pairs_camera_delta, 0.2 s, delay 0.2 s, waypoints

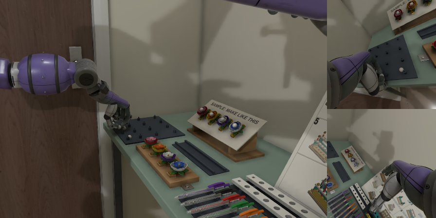R 193 -156 441, -1 96 27, 65 -20 73, 96, tips 15 -12 123, 21 106 124, 4 106 125, -13 107 122. L -148 66 954, 0 96 27, -67 20 -72, 1, tips 18 -34 106, 18 -57 108, 7 -44 67, -10 -42 60. Base. Camera 339, 1 -96 -27

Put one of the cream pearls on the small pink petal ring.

R: position x=+0 y=+0 z=+0 rotation rx=+0.0 ry=-0.2 rz=+0.0 thumb thumb_x=+0 thumb_y=+0 thumb_z=+0 | L: position x=+9 y=-15 z=-14 grip=-1 thumb thumb_x=-1 thumb_y=-2 thumb_z=-1 index index_x=+0 index_y=+3 index_z=-1 middle middle_x=+0 middle_y=+0 middle_z=+0 ring ring_x=+0 ring_y=+0 ring_z=+0 | base forward=-1 left=+1 turn_left=+0.0
